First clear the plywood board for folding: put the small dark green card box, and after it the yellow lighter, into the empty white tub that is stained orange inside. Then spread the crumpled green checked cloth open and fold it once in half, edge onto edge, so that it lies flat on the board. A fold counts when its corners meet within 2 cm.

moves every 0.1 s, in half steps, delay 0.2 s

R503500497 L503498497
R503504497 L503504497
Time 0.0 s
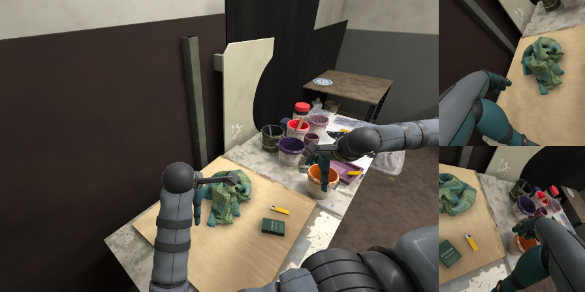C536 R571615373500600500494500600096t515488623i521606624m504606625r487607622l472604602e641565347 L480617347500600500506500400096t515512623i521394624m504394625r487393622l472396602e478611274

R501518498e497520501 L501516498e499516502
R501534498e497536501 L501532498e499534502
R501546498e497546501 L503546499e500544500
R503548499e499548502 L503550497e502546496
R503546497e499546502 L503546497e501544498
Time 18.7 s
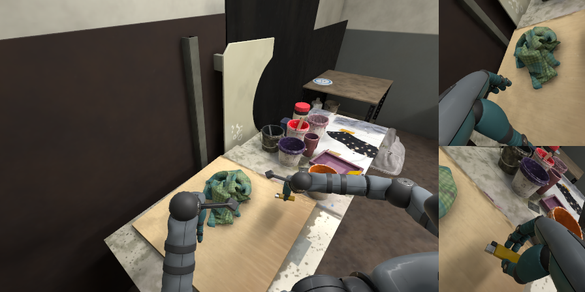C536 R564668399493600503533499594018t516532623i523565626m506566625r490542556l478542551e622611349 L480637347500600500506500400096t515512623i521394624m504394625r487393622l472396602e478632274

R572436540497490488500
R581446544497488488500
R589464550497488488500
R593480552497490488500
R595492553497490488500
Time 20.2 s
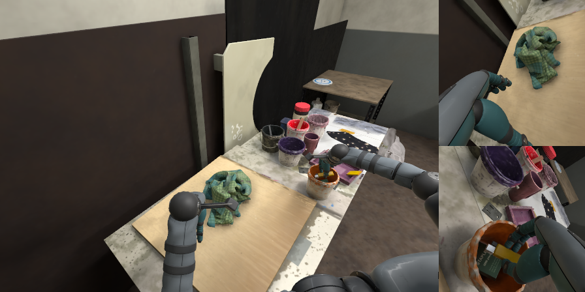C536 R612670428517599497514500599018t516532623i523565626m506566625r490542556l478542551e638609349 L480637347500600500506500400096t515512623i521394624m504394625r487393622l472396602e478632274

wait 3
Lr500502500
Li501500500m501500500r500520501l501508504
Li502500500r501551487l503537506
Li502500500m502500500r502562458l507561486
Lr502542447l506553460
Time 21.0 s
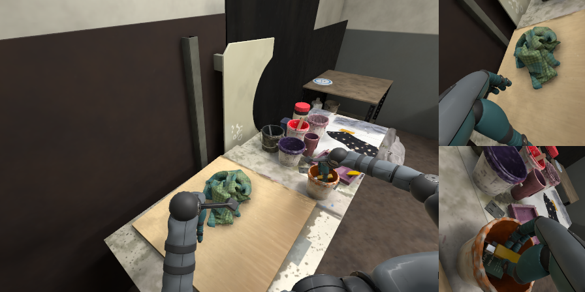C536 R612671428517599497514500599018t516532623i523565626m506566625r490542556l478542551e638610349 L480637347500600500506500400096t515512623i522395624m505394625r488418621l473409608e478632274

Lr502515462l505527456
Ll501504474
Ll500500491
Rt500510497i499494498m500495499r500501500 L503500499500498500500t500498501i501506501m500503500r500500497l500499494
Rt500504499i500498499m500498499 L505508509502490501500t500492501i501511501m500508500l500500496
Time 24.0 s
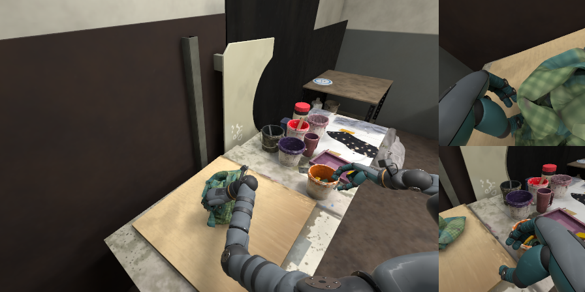C536 R604643390436576511509493599035t515522624i523572625m506572625r490540566l479539559e687610319 L487677392483598506597518485021t515471625i524435625m506436625r490460566l478461560e506643319

R498500499 L499498497
R498502499
hold
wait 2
L495512498507500494500
L490524498514500489500
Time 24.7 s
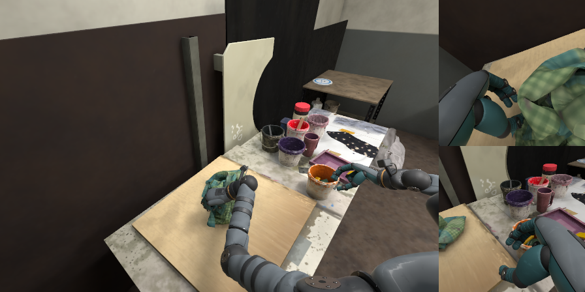C536 R604644391436576511509493599035t515522624i523572625m506572625r490540566l479539559e686610319 L487677392483598506597518485021t515471625i524435625m506436625r490460566l478461560e506643319

L488526497514500489500
L488524497510500491500
L490522498507500494500
L492520499
L492516499500500500500
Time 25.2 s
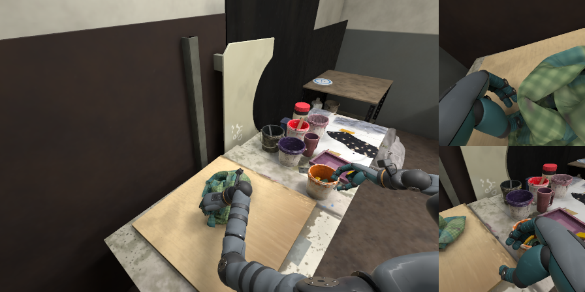C536 R604644390436576511509493599035t515522624i523572625m506572625r490540566l479539559e686610319 L485683392491598515598511486021t515471625i524435625m506436625r490460566l478461560e503646314

L490514498
L486508496
L484504493
hold
L497498497
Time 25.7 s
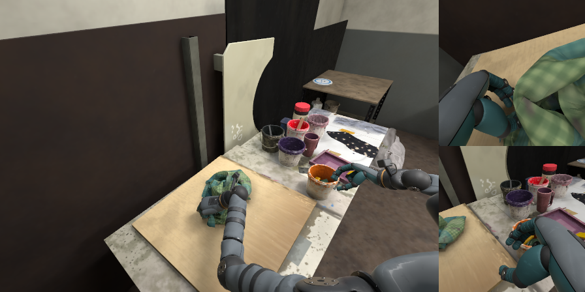C536 R604644391436576511509493599035t515522624i523572625m506572625r490540566l479539559e686610319 L482687392491598515598511486021t515471625i524435625m506436625r490460566l478461560e503647313

hold
hold
hold
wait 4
L499500497492498509500
L499500497484498517500
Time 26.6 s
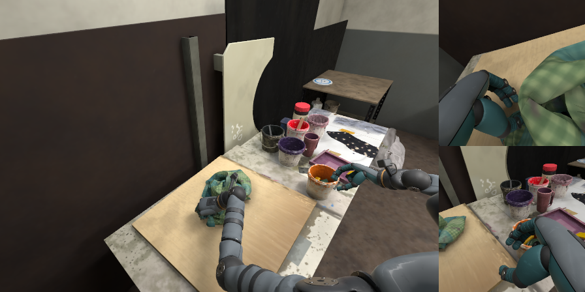C536 R604644390436576511509493599035t515522624i523572625m506572625r490540566l479539559e686610319 L481687391491598515598511486021t515471625i524435625m506436625r490460566l478461560e503647312

L500498500482498521500
L501498498481496522500
L499498497481496522500
L499498497484498521500
L499498493489498515500
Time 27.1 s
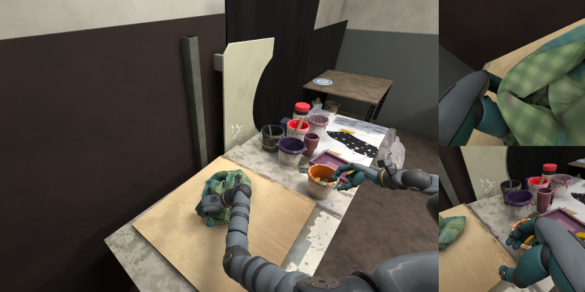C536 R604644391436576511509493599035t515522624i523572625m506572625r490540566l479539559e686610319 L480687391473596498595526486021t515471625i524435625m506436625r490460566l478461560e508644320

L499498488493500510500
L497498486495500507500
L497498488495500507500
L497498488495502507500
L499500488495502507500
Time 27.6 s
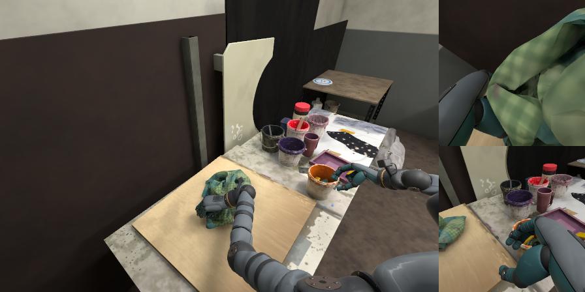C536 R604644390436576511509493599035t515522624i523572625m506572625r490540566l479539559e687610319 L479687388463593491592535484021t515471625i524435625m506436625r490460566l478461560e510644321

L500498491
L500498496
hold
hold
hold
hold
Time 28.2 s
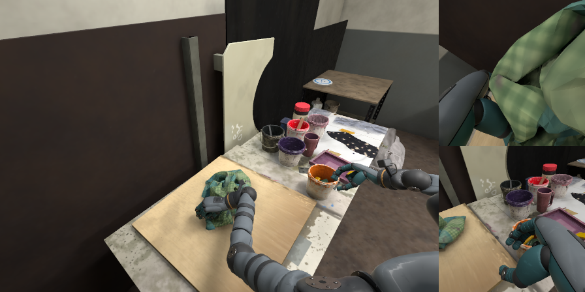C536 R604644391436576511509493599035t515522624i523572625m506572625r490540566l479539559e687610319 L478687387461591489591537482021t515471625i524435625m506436625r490460566l478461560e510645321

L499502497504508491500
L497504497509516480500e464502473
R499498497 L493504495509520475500
L493502497509520475500
L495502498510520478500
L496502498509518480500t500497500i500503500m500503500
